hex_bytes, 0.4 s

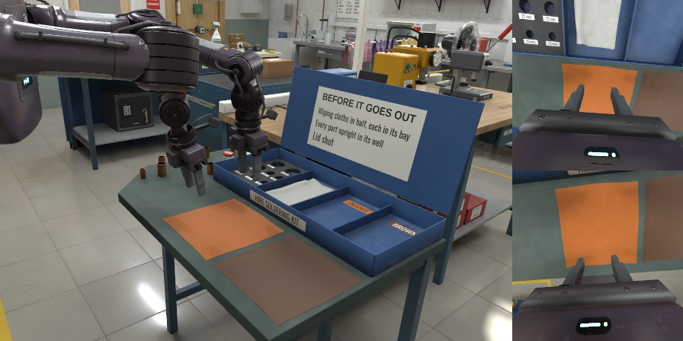R -138 429 944, 19 97 14, 61 0 -79, 50. L -4 428 1044, 6 100 4, 61 0 -80, 50. Base. Camera 562, 1 37 93, 100 -3 0

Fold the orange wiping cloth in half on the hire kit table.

8197F180D8008008008B481B7F38108008008008C0815809800
